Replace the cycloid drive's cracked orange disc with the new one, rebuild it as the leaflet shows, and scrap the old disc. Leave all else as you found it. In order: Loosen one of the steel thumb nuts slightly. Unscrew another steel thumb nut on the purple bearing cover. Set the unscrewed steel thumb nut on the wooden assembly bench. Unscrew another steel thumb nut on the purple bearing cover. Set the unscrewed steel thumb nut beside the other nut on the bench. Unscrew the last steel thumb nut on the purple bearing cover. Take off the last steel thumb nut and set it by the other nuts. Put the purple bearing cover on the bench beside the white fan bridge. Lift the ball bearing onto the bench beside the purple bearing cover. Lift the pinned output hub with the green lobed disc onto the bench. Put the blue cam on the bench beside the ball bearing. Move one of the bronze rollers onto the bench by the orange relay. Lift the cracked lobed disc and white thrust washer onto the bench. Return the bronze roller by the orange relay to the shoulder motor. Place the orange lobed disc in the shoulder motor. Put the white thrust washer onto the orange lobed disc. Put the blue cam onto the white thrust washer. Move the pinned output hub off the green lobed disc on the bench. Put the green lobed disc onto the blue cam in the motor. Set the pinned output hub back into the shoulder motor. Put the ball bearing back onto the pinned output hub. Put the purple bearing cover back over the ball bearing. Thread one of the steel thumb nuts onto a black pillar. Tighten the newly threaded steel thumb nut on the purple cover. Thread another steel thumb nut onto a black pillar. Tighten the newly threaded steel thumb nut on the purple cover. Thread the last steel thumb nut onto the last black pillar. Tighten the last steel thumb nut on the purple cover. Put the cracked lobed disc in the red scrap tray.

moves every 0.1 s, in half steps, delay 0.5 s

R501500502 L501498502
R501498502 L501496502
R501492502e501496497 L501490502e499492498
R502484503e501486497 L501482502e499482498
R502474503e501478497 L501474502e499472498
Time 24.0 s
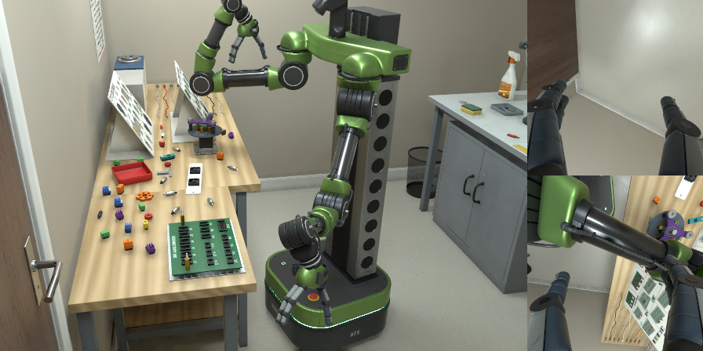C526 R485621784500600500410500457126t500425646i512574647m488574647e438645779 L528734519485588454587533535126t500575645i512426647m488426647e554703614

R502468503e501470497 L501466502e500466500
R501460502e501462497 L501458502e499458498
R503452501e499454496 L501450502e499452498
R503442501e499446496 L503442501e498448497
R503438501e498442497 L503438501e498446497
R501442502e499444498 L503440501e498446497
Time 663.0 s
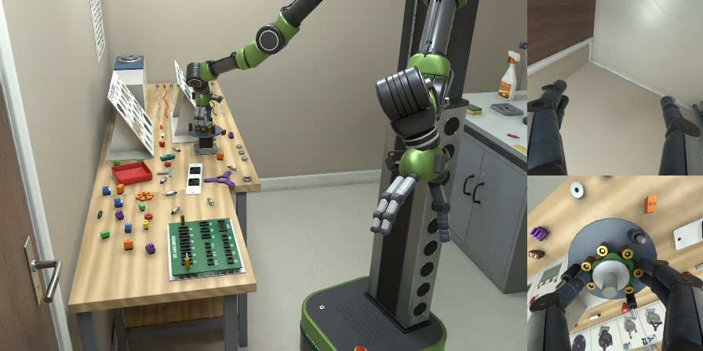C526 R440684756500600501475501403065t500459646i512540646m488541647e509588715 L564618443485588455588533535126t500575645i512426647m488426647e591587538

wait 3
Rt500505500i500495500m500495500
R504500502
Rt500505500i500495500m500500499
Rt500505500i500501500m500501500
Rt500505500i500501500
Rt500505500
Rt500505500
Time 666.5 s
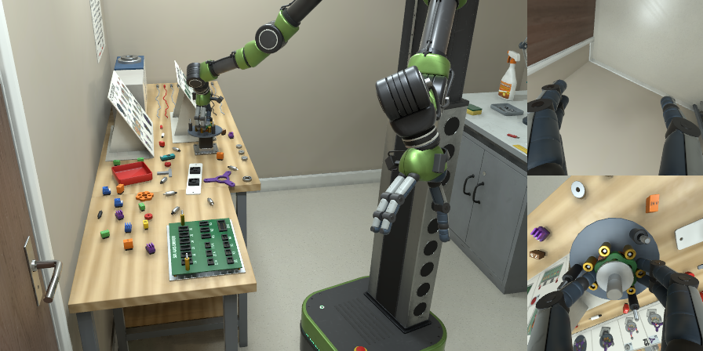C526 R440684757500600501474501403053t500467645i512536647m488537647e508587716 L564617443485588455588533535126t500575645i512426647m488426647e591587538

hold
hold
Ri500487498
hold
hold
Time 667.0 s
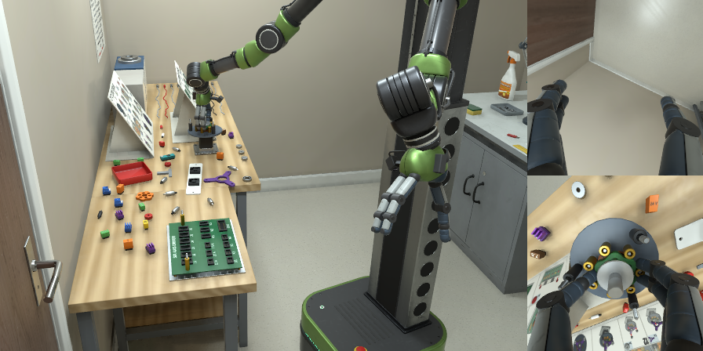C526 R440684757500600501474501403051t500468645i512536646m488536647e508587716 L564618443485588455588533535126t500575645i512426647m488426647e591587538

hold
hold
hold
hold
hold
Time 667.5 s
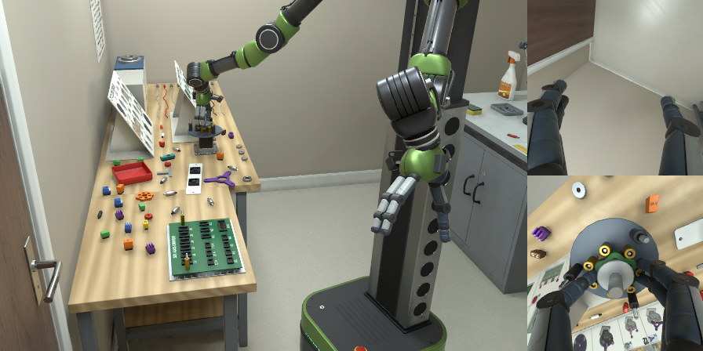C526 R440683757500600501474501403052t500468646i512536646m488536646e508587716 L564618443485588455588533535126t500575645i512426647m488426647e590587538

hold
hold
Rt500512497i500491499m500493499
hold
Rm500494499
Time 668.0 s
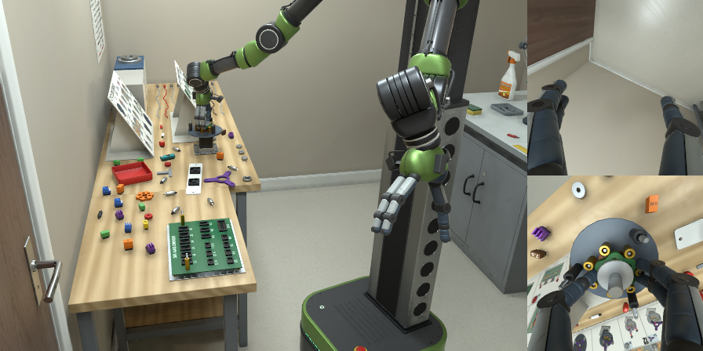C526 R440683756500600501474501403048t500470645i512535646m488535646e508587715 L564618443485588455588533535126t500575645i512426647m488426647e590587538

Ri500491499
hold
hold
hold
hold
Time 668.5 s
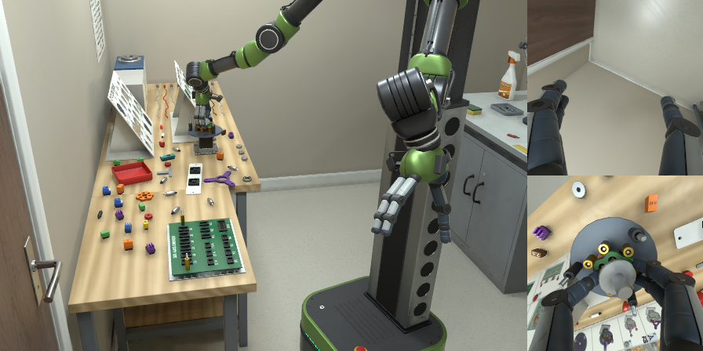C526 R440683756500600502474502403036t500477643i512530645m488530646e508587715 L564618443485588455588533535126t500575645i512426647m488426647e590587538

hold
R504514499496500501500
R504512499493500500500
R506512501491500501500
R506510501491498501500
R506510501490498502500
R506508501490500502500
R506506501488500504500
R506506501490500502500
R506506501488500501500
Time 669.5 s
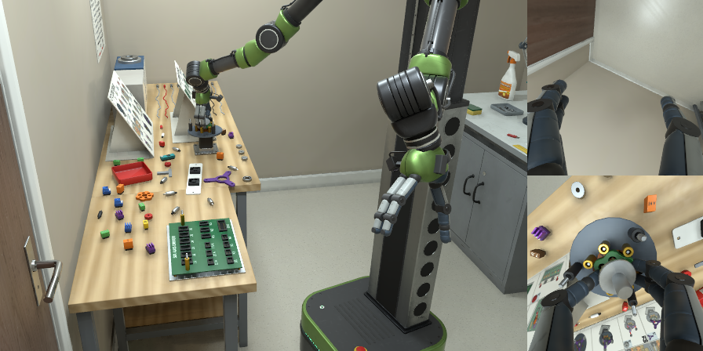C526 R440683756500600500474500403036t500477643i512530646m488530646e508587716 L564618443485588455588533535126t500575645i512426647m488426647e590587538

R506504501488500501500
R506504501490500502500
hold
R504504499494498502500
hold
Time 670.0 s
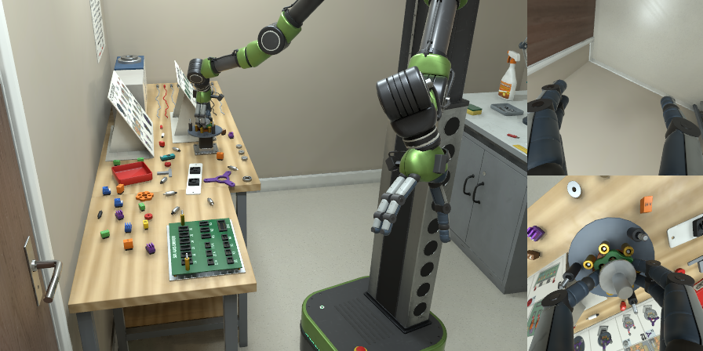C526 R440682757498600494475493403036t500477644i512530646m488530646e510589717 L564618443485588455588533535126t500575645i512426647m488426647e591587538

hold
hold
hold
hold
hold
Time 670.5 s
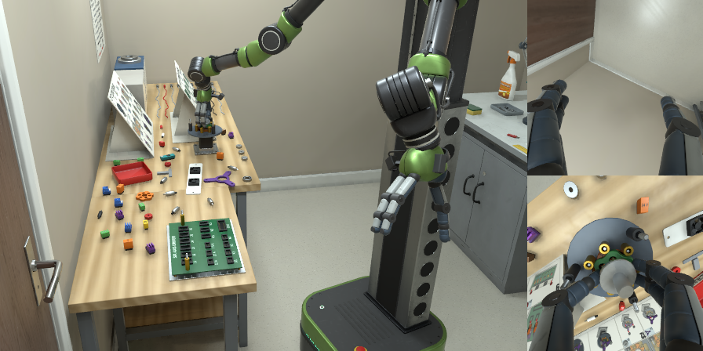C526 R440682757496599489474488404036t500478644i512530646m488530646e511589718 L564617443485588455588533535126t500575645i512426647m488426647e591587538

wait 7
R504504499500500500500
R503504498502500499500
R503502498503500498500
R503500498503498498500
R504498499504498499500
R504496499506498498500
R504496499506500498500
R503494501508500497500
R503494501509500499500t500512497i500490498m500493499
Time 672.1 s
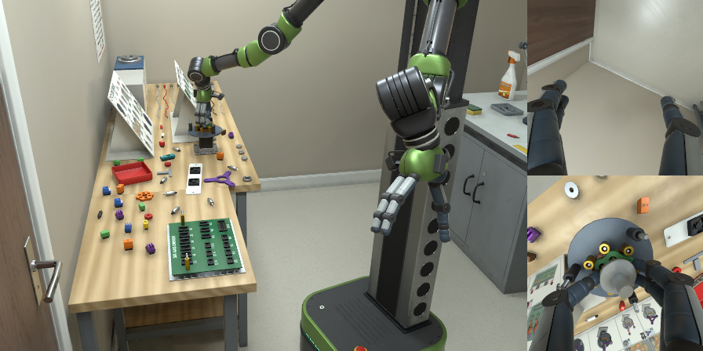C526 R440682757497599490474489404036t500478644i512530646m488530646e511589718 L564618443485588455588533535126t500575645i512426647m488426647e591587538

R503492501509498499500
R503492501
R503492501
R503490501
R504490502
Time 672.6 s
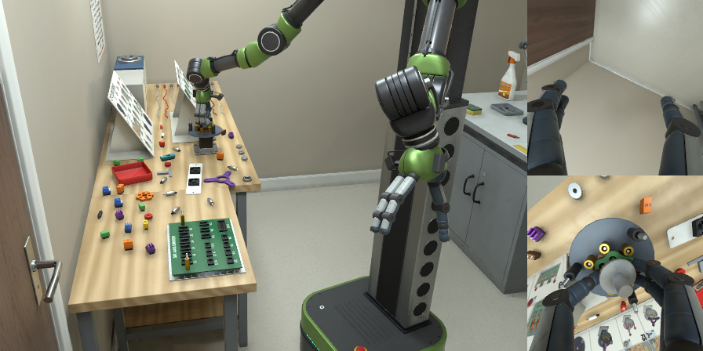C526 R440682757499600495474495404035t500478644i512530646m488530646e511589716 L564617443485588454588533535126t500575645i512426647m488426647e591587538

R504488502
R504488502
hold
R503496501
R503498501502500499500
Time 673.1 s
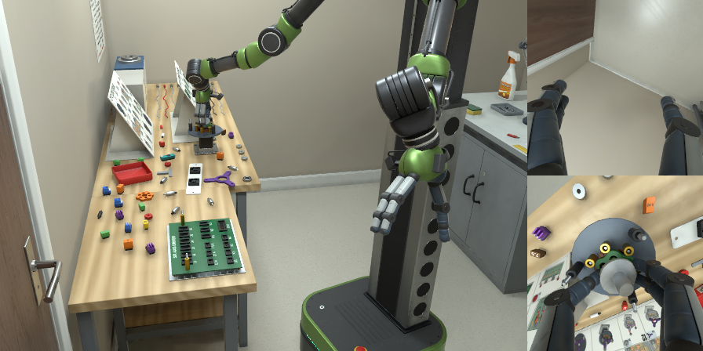C526 R440681757500600499475499403035t500478645i512531646m488531646e511590715 L564617443485588454588533535126t500575645i512426647m488426647e591587538

hold
hold
hold
hold
hold
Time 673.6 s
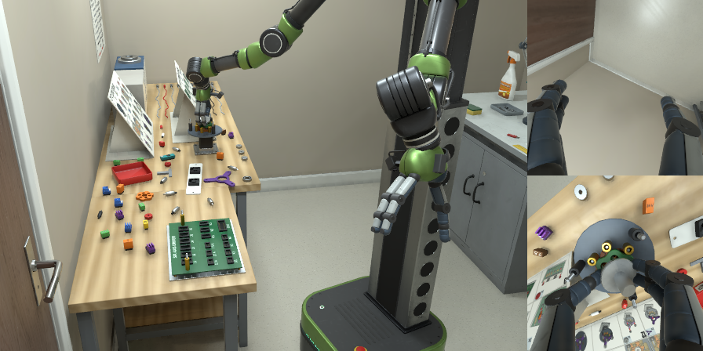C526 R440680757499600499475499403034t500479645i512530646m488530646e512590715 L564618443485588455588533535126t500575645i512426647m488426647e591587538

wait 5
R503498501498500501500
R504496502496500501500
R502496503494500502500
R502496503492500503500
R502496503491500504500
R504496502490500502500
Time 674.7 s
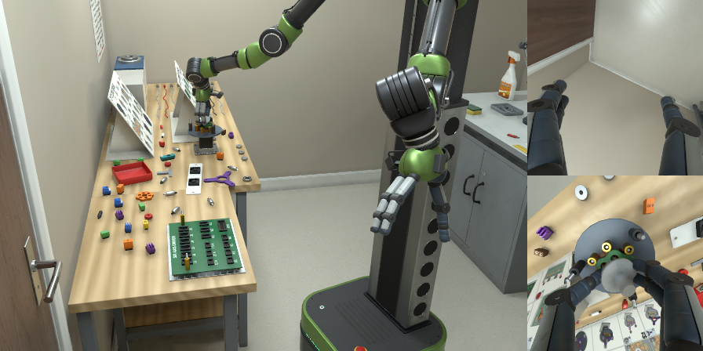C526 R440680757500600500475500403034t500479645i512530646m488530646e512590715 L564618443485588455588533535126t500575645i512426647m488426647e591587538

R504494502490500502500
R502496503491500501500
R502496503492500503500
R502496503492500503500
R502496503491500504500
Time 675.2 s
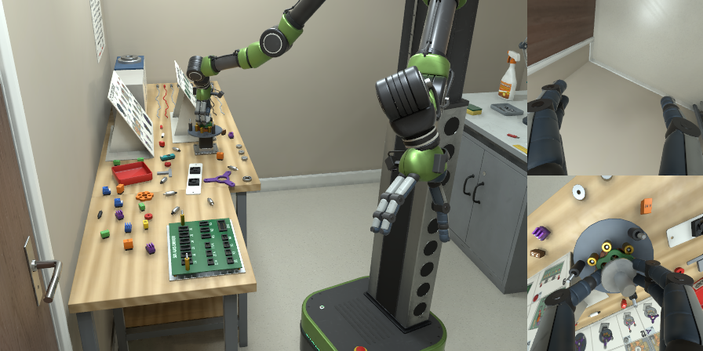C526 R440680757498600495475495403034t500479644i512530646m488530646e513591716 L564618443485588455588533535126t500575645i512426647m488426647e591587538

R502496503490500502500
R502496503490500502500
R502496503491500501500
R503496501492500503500
R503496501494500502500
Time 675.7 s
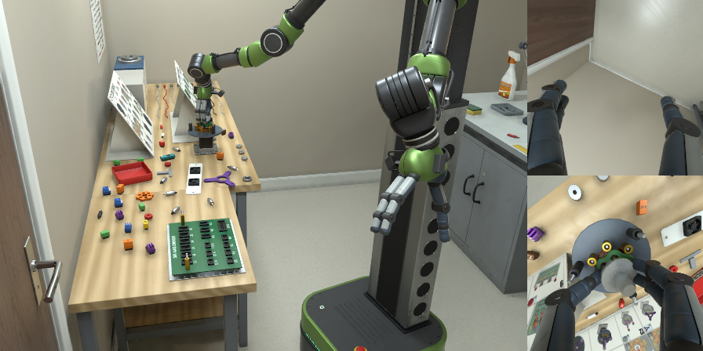C526 R440679758497599488475488404034t500479644i512530646m488530646e513591718 L564618443485588455588533535126t500575645i512426647m488426647e591587538

R503498501
hold
hold
hold
hold
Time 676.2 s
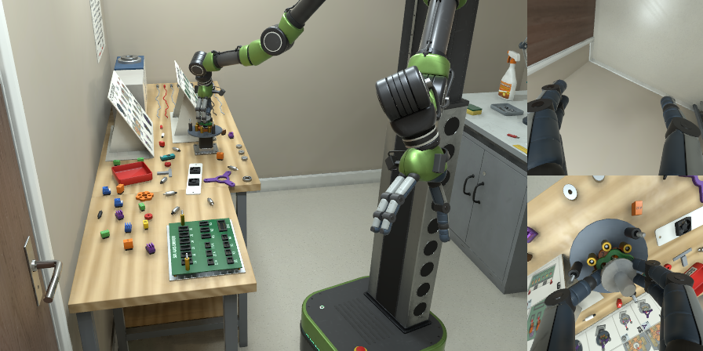C526 R440679758495598481475480405034t500479645i512530646m488530646e513590720 L564617443485588455588533535126t500575645i512426647m488426647e591587538

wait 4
R503496501
hold
R503492501
R503490501
R502486499
R500484500
R502484499
R503484501503500501500
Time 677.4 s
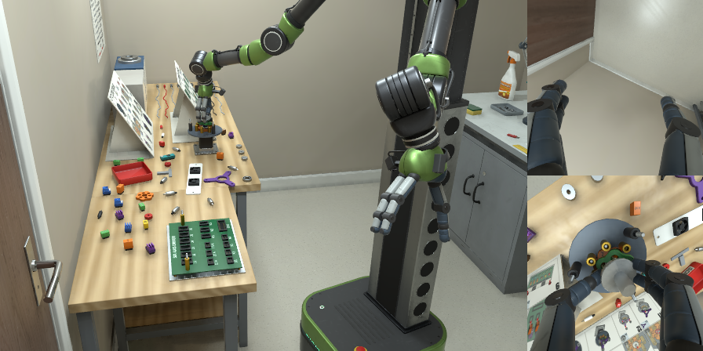C526 R440678758495598479475479405034t500479645i512530646m488530646e513590720 L564618443485588455588533535126t500575645i512426647m488426647e591587538

R503484501504500499500
R503484501506500498500
R503484498506500498500
R503486498506500498500
R501486497506500498500
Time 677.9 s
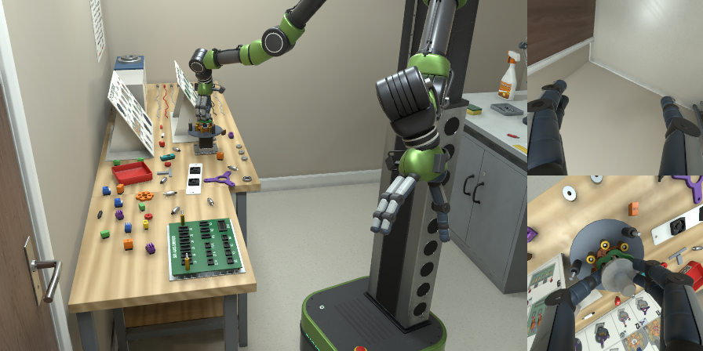C526 R440676758495598479475479405034t500479644i512530646m488530646e514591720 L564618443485588455588533535126t500575645i512426647m488426647e591587538

R502484499506500498500
R502484499506500498500
R504486499506500498500
R503488501504500499500
R503488501504500499500
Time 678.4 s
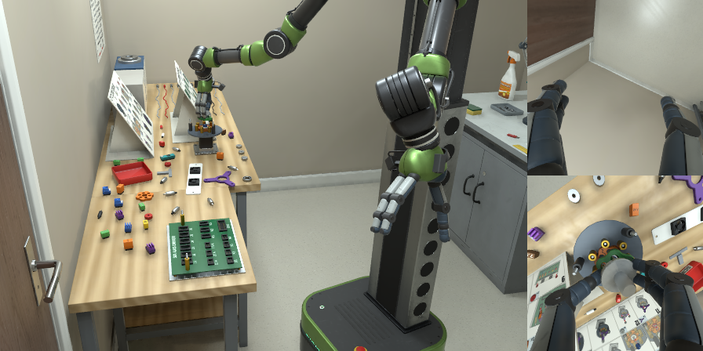C526 R440673758495599484475483405034t500479644i512530646m488530646e516593718 L564618443485588455588533535126t500575645i512426647m488426647e591587538

hold
R503492501
R503494501502500499500
hold
hold
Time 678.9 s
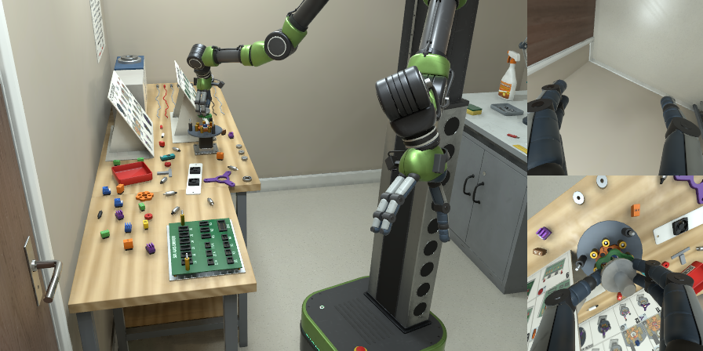C526 R440670757497599488475488404034t500479644i512530646m488530646e517594716 L564618443485588455588533535126t500575645i512426647m488426647e591587538

hold
hold
hold
hold
hold
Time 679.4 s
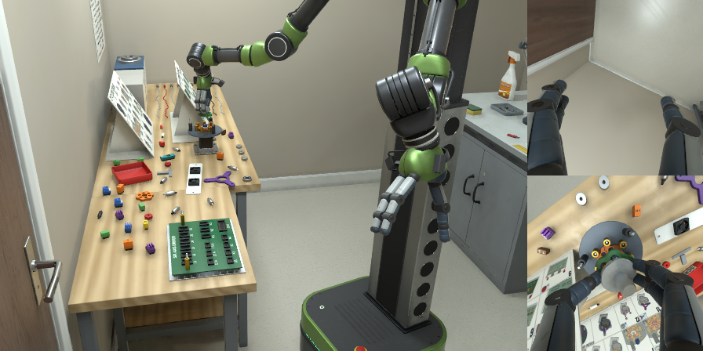C526 R440669757497599490475490404034t500479644i512530646m488530646e517594716 L564618443485588455588533535126t500575645i512426647m488426647e591587538

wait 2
R504498499
R508498497
R513498494
R516500491501500502500
R519500489
R523500487503500501500
R524498486
R529498485502500499500
R532498483502500499500
